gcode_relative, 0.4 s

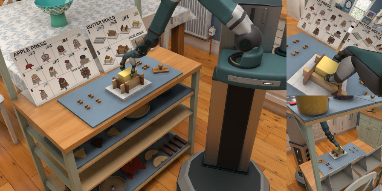R 10 -574 117, 25 -14 -96, -47 -88 1, 48, tips 15 13 124, 21 76 125, 4 76 125. Base. Camera 1298 -49 961, -77 -26 -59, -30 95 -4

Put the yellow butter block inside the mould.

G91 G1 X0.2 Y0.3 Z-9.3 A0.0 B0.0 C0.0 S33.9
